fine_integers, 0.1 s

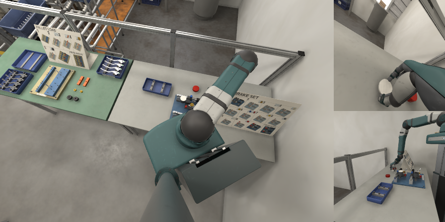R 314 -482 18, 1 -2 -100, 44 -90 2, 26, tips 15 17 124, 15 73 125, 6 43 68. Base. Head -25 68. Camera -8 148 1002, 34 -16 -93, -42 -91 0
31396,-48169,1817,30401,7039,104,2560,1490,1748,12431,1481,7278,12514,633,4338,6810,0,0,0,-4374,11883

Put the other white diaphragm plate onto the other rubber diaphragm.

31376,-47120,4150,30370,7167,99,1096,1505,2297,12366,1515,6762,12444,630,4338,6829,2,0,-5,-4373,11879
